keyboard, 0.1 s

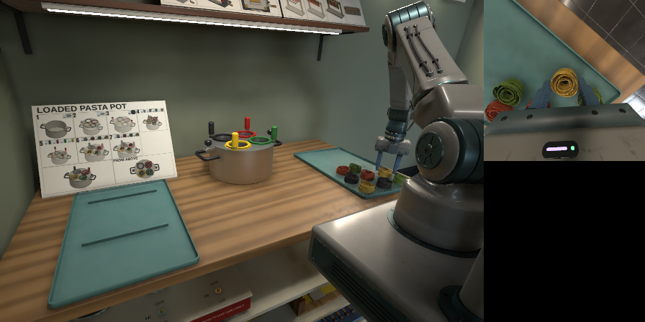R 578 393 913, 0 100 0, 91 0 -41, 49. Base. Camera 1308, 1 38 93, 100 -2 0

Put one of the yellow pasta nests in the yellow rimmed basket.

> a2 r13 x10
